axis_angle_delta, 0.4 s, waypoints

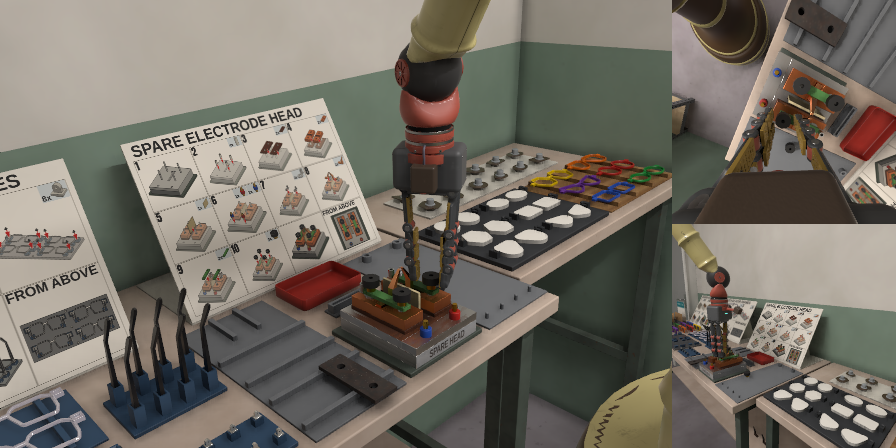R 572 54 925, -1 -1 -100, 58 81 -1, 32. Base. Camera -192 401 1342, 89 -25 -38, -29 -96 -5

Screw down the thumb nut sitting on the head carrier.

position: 0.0 0.0 -0.1; rotation: 0.01 0.01 1.00 19.8; gripper: 1.5
base: 0.0 0.0 0.0
